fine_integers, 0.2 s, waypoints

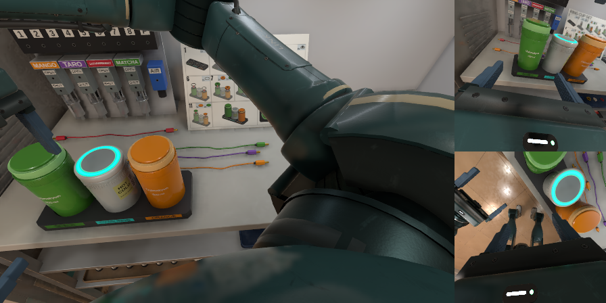R 411 -2 267, 0 0 -100, 37 -93 0, 85. L 433 127 127, 65 -73 -18, -75 -67 0, 105. Base. Head -48 46. Camera 84 -60 485, 47 -52 -72, -74 -67 0
41109,-237,26723,30831,5990,-69,8532,43297,12709,12668,18946,-8497,15828,10519,0,0,0,-8324,7980

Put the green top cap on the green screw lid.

done
